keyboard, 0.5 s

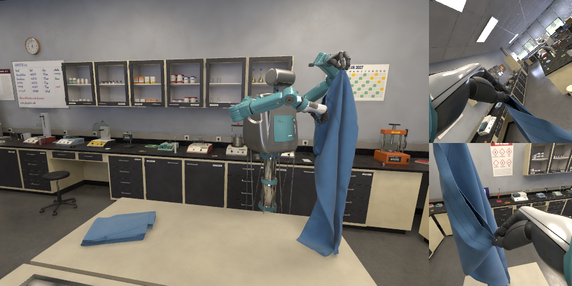R 536 60 1015, 50 69 53, 78 -10 -62, 0, tips 15 37 125, 21 50 125, 4 48 125. L 649 -200 1059, 8 77 -63, -14 64 76, 0, tips 16 -40 126, 23 -50 126, 6 -52 126. Base. Camera 778, 0 18 98, 100 -1 0

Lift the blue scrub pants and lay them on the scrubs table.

R> a6 r24 s21 k8 e2 L> d13 r2 w12 q3 j1
